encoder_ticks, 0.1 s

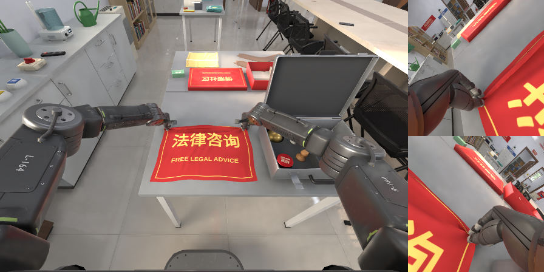R joints 66 30 -85 62 46 -45 48, 674 -196 794, 0 0 -100, 100 -1 0, 0, tips 13 30 106, 18 42 105, 3 42 106, -11 38 102, -23 39 92. L joints 83 25 -121 62 60 -32 66, 673 180 794, 1 0 -100, -100 1 -1, 0, tips 13 -31 106, 21 -41 105, 6 -42 106, -8 -34 55, -18 -33 49. Torso joints 712. Base. Head 0 50. Camera 130 0 1378, 64 0 -77, 0 -100 0
2796,2385,1085,2750,2577,1531,2598,0,13,30,106,18,42,105,3,42,106,-11,38,102,-23,39,92,2995,2332,672,2756,2731,1685,2796,0,13,-31,106,21,-41,105,6,-42,106,-8,-34,55,-18,-33,49,712,0,0,2048,2048,2616

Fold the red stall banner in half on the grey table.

2794,2383,1084,2745,2578,1534,2596,0,15,57,97,17,34,102,4,35,103,-11,38,102,-23,40,92,2992,2329,671,2751,2734,1687,2793,0,15,-58,94,17,-30,100,4,-30,99,-8,-34,53,-17,-33,47,712,0,0,2048,2048,2616
